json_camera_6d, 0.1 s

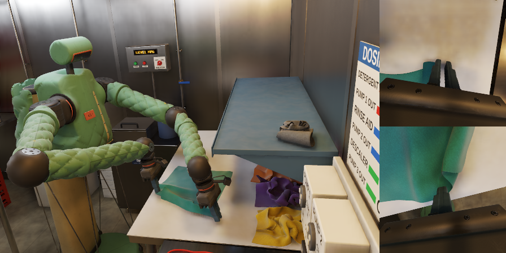R -146 283 1391, 24 93 28, -27 35 -90, 0. L 106 342 1172, 35 92 21, -41 35 -84, 10. Base. Camera 1646, -8 -94 -34
{"right": {"position": [-0.146, 0.283, 1.391], "rotation": [0.931, -0.142, -0.338, -0.273, 0.345, -0.898], "gripper": 0.000}, "left": {"position": [0.106, 0.342, 1.172], "rotation": [0.842, -0.206, -0.498, -0.413, 0.347, -0.842], "gripper": 0.010}, "base": [0.000, 0.000, 0.000]}

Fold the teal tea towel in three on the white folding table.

{"right": {"position": [-0.146, 0.291, 1.394], "rotation": [0.931, -0.138, -0.339, -0.275, 0.347, -0.897], "gripper": 0.000}, "left": {"position": [0.112, 0.351, 1.170], "rotation": [0.841, -0.212, -0.499, -0.416, 0.338, -0.844], "gripper": 0.010}, "base": [0.000, 0.000, 0.000]}
